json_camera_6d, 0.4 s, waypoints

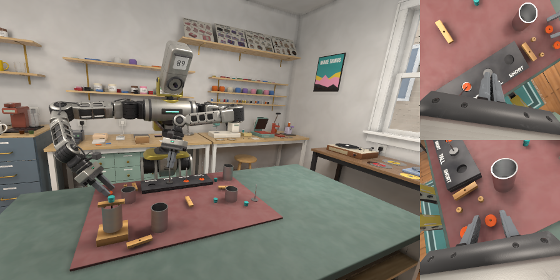R -415 204 790, 62 74 26, 13 23 -96, 42. L -182 115 883, -18 98 -11, -93 -13 35, 3. Base. Camera 1269, 6 -97 -22
{"right": {"position": [-0.415, 0.204, 0.790], "rotation": [0.774, -0.632, -0.043, 0.134, 0.229, -0.964], "gripper": 0.042}, "left": {"position": [-0.182, 0.115, 0.883], "rotation": [-0.332, -0.164, -0.929, -0.925, -0.134, 0.354], "gripper": 0.003}, "base": [0.000, 0.000, 0.000]}

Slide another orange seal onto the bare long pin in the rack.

{"right": {"position": [-0.414, 0.205, 0.790], "rotation": [0.775, -0.630, -0.042, 0.134, 0.229, -0.964], "gripper": 0.042}, "left": {"position": [-0.183, 0.124, 0.884], "rotation": [-0.326, -0.161, -0.932, -0.929, -0.129, 0.347], "gripper": 0.000}, "base": [0.000, 0.000, 0.001]}
